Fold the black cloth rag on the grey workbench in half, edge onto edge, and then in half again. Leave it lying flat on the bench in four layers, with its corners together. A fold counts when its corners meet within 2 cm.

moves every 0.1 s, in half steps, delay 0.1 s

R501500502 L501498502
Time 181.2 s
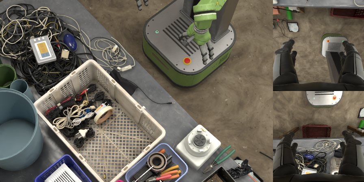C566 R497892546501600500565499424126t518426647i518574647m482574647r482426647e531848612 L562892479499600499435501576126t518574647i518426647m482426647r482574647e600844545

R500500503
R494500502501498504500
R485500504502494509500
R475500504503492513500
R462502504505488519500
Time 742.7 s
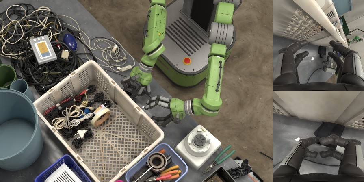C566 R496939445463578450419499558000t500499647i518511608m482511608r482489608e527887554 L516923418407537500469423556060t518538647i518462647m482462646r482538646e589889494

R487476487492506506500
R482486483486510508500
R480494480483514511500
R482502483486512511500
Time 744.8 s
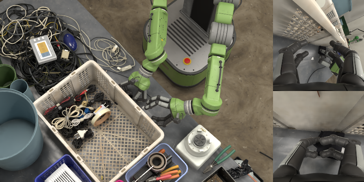C566 R491941439451568445425500566000t500500647i518511608m482511608r482489608e528884550 L516923418407537500469423556060t518538647i518462647m482462646r482538646e589889494

R494498499
R494498499
R496500501
R496498501
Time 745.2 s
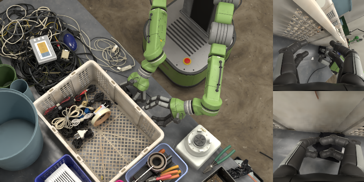C566 R490941439451568445425500566000t500500647i518511608m482511608r482489608e528883549 L516923418407537500469423556060t518538647i518462647m482462646r482538646e589889494

R495498504
hold
hold
R500498503
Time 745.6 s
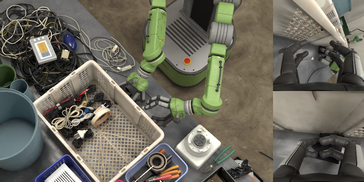C566 R490941439451568445425500566000t500500647i518511608m482511608r482489608e527882549 L516923418407537500469423556060t518538647i518462647m482462646r482538646e589889494

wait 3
R501500504
hold
R500500503
R500500503
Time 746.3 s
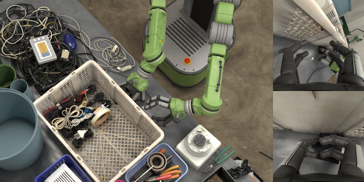C566 R490941439451568445425500566000t500500647i518511608m482511608r482489608e527882549 L516923418407537500469423556060t518538647i518462647m482462646r482538646e589889494

R500500503
R500500503
R497498502
R494500505
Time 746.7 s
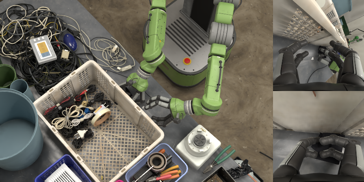C566 R489942439451568445425500566000t500500647i518511608m482511608r482489608e527882549 L516923418407537500469423556060t518538647i518462647m482462646r482538646e589889494

R492500506
R492500506
R491500505
R492500503
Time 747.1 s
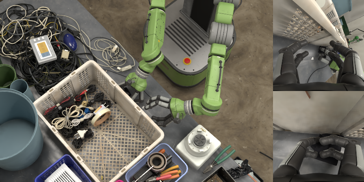C566 R488942439451568445425500566000t500500647i518511608m482511608r482489608e527882549 L516923419407537500469423556060t518538647i518462647m482462646r482538646e589889494

R494500505
hold
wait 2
R500498503t499500501
R500496503
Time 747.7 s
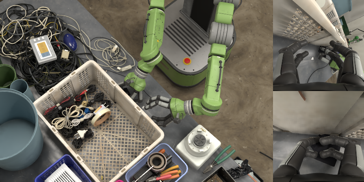C566 R487942439451568445425500566000t500500647i518511608m482511608r482489608e526882549 L516923419407537500469423556060t518538647i518462647m482462646r482538646e589889494

R501492504
R501488504
R502480503
R505472506t500500499
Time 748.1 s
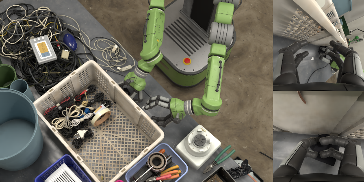C566 R487941439451568445425500566000t500500648i518511608m482511608r482489608e526883549 L516923418407537500469423556060t518538647i518462647m482462646r482538646e589889494

R510466510
R514464512502500499500
R522464516505496496500
R531470524509492493500
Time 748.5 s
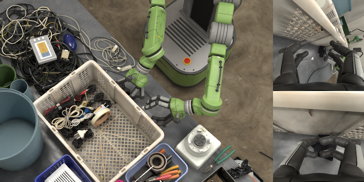C566 R489934441452568445425500566000t500500647i518511608m482511608r482489608e527885552 L516923419407537500469423556060t518538647i518462647m482462646r482538646e589889494

R539474531513490490500
R540476529514490489500
R534482524513490490500
R522488518509494493500
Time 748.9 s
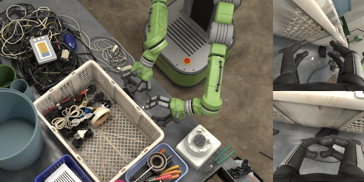C566 R497929446461576448420500560000t500500647i518511608m482511608r482489608e528888556 L516923419407537500469423556060t518538647i518462647m482462646r482538646e589889494

R511494511
R504498505502498499500
hold
hold
